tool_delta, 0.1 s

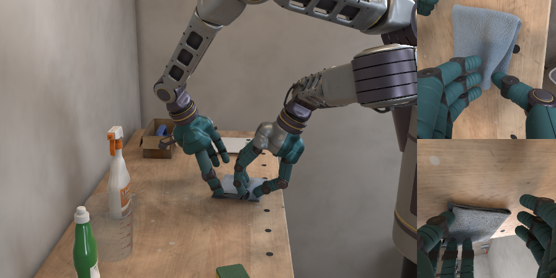R 23 645 1498, 39 89 22, -5 -22 97, 130, tips 0 -81 231, 37 78 235, 0 77 235, -37 77 234. L 133 646 1410, -41 89 19, 89 44 -14, 21, tips 0 26 232, 37 -22 234, 0 -23 234, -37 -23 235. Camera 699, 0 33 94, 100 0 0

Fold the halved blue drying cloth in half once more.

R500500500500500500501t500500500i500500500m500500500r500500500 L501504495497500500506t500505500i500494500m500495501r500494500
